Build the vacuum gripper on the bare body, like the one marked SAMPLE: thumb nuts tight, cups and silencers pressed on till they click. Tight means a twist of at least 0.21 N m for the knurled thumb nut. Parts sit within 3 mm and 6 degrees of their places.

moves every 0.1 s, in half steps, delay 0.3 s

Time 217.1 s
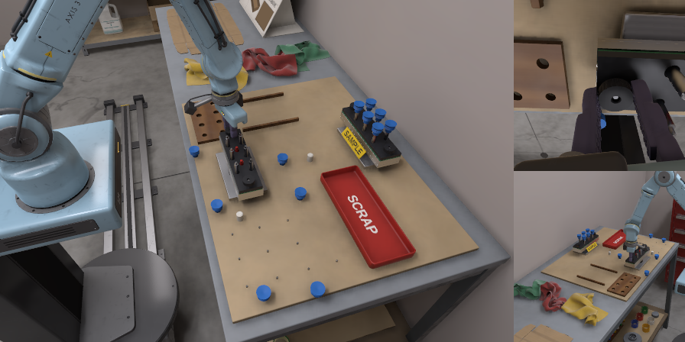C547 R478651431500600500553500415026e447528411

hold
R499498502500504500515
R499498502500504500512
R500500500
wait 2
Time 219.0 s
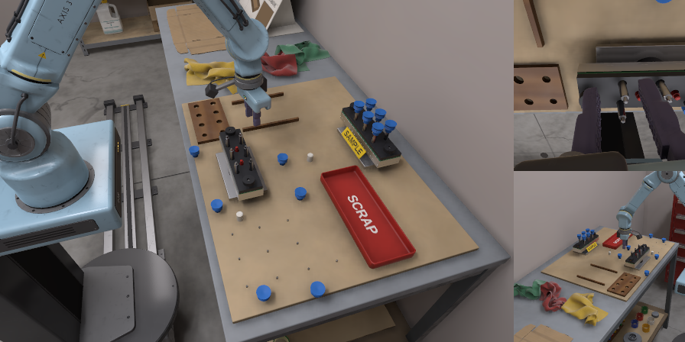C547 R496639428501600500546499411032e448526404

R582556479500504500500
R571550482501504498500
R558542488501504498500
R540532491
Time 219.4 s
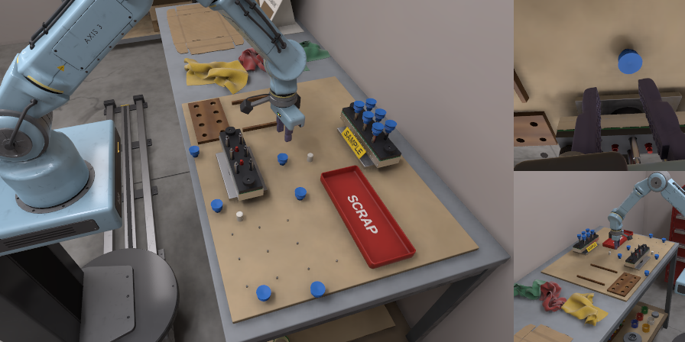C547 R516649424500600500543500410032e462541403

R526526495
R513514498
hold
R500500500
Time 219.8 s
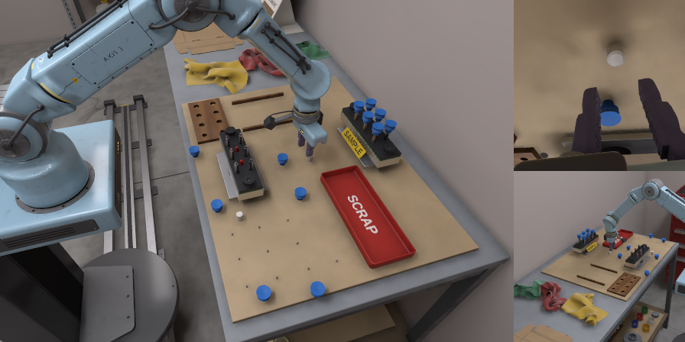C547 R529659421500600500541500409032e471553402

hold
R502502501500500500496
R506510501
R511520502
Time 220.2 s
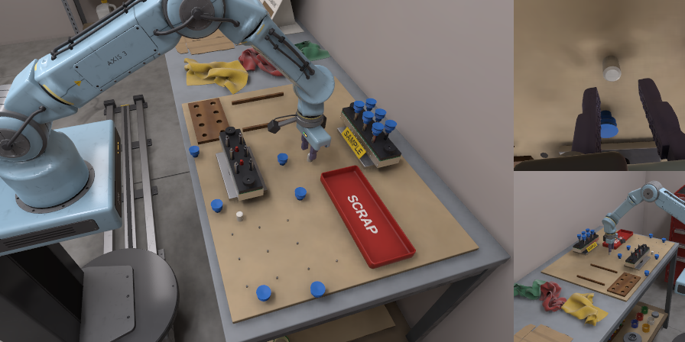C547 R531660421500600500541500409032e472555402

R511524502
R509520501
R505518499
R505512496
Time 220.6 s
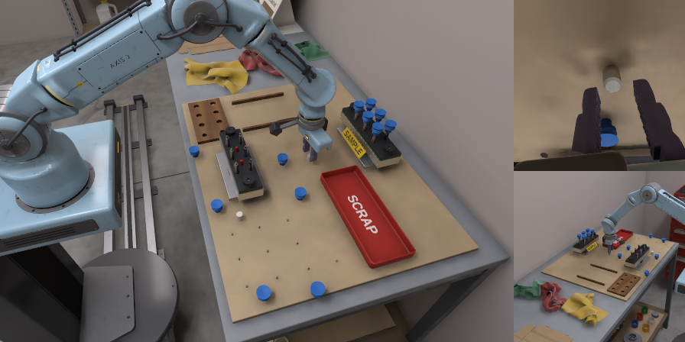C547 R532663421500600500541500409028e473558402

R504506498
hold
hold
R498500499500500500480
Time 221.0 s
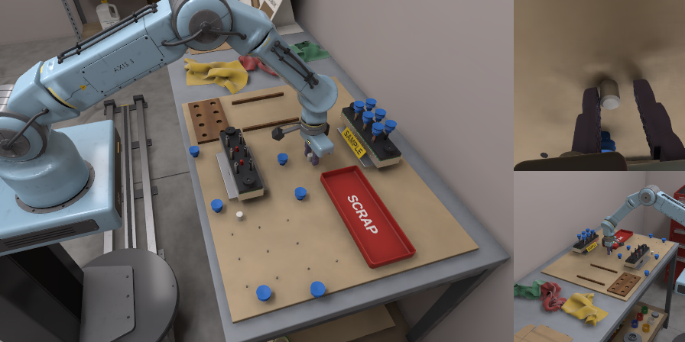C547 R533667421500600500541500409028e475561402

hold
R500500500
hold
hold
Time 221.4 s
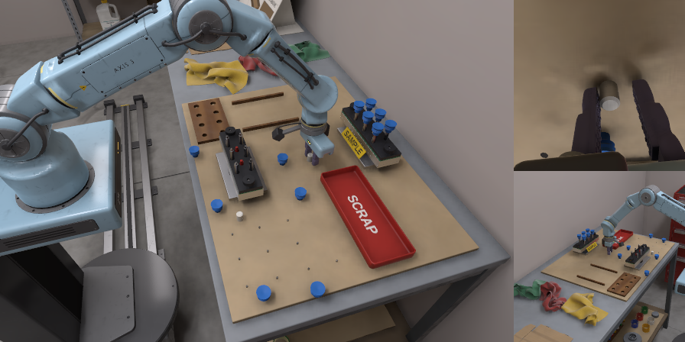C547 R533667421500600500541500409024e475562402

hold
R500498500
R496484500
R489470498500502500500
R468460495500504500500
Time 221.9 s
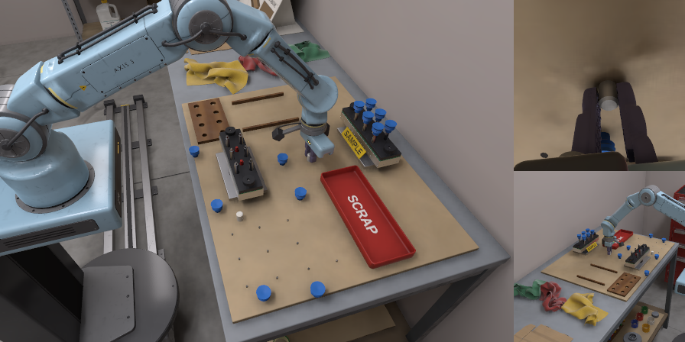C547 R534667421500600500541500409015e475562402

R444458492500504500500
R426452491500504500500
R413448490499506502500
R407444489499508502500
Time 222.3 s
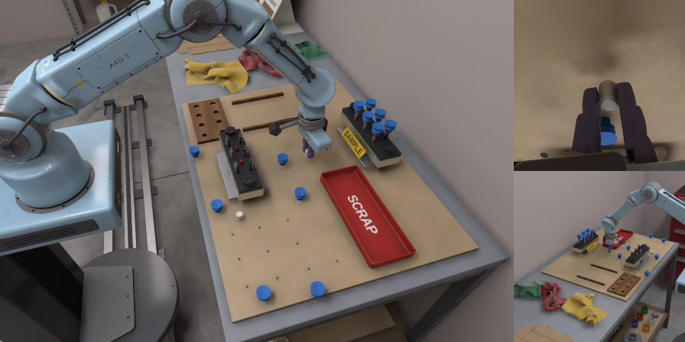C547 R532662420500600500540500408015e472555401

R402444488500508500500
R405446488500506500500
R408448487499506502500
R417460490499506502500
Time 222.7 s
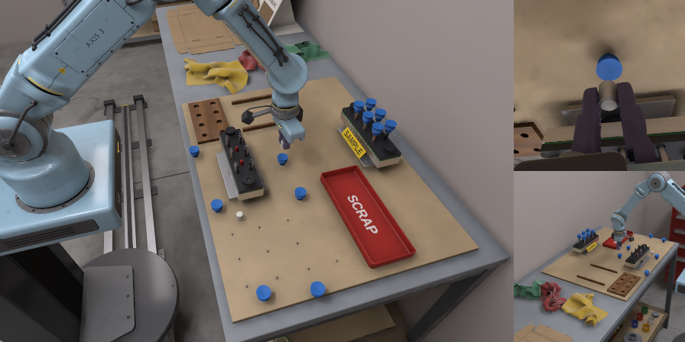C547 R512650418500600500535500406015e461538400

R431478491499506502500
R450502491
R466520494502502501500
R483528497
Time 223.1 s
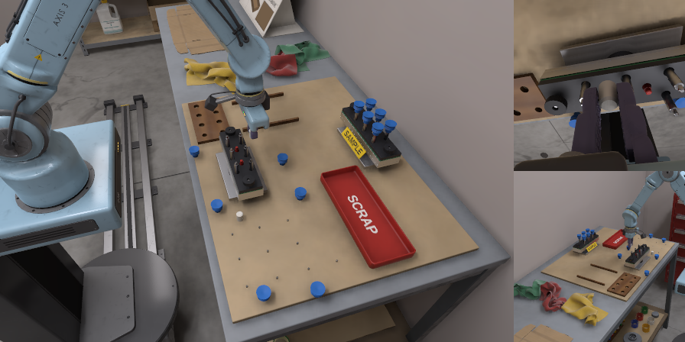C547 R493640416501600500530500405015e447523399

R494524499
hold
R500504500
hold
